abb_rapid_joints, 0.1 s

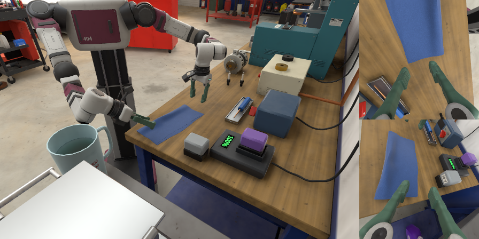R joints 53 -11 32 -128 74 -106, 489 168 975, -10 78 -62, 91 32 26, 45. L joints 4 67 96 -110 99 -45, 330 408 970, -5 -4 -100, -79 -61 7, 45. Torso joints 837. Camera 1132 157 1453, -79 16 -59, 20 98 0
T_ROB_R: MoveAbsJ [53.4,-11.0,32.2,-128.0,73.5,-105.9], vmax, fine, tool0;
T_ROB_R: g_MoveTo 45.0;
T_ROB_L: MoveAbsJ [3.8,66.6,96.1,-110.1,98.8,-45.0], vmax, fine, tool0;
T_ROB_L: g_MoveTo 45.3;
Set_torso [836.6];

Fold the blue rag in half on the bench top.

T_ROB_R: MoveAbsJ [53.4,-11.0,31.8,-127.9,73.3,-106.3], vmax, fine, tool0;
T_ROB_L: MoveAbsJ [3.7,66.3,95.8,-110.4,98.7,-45.3], vmax, fine, tool0;
Set_torso [842.2];
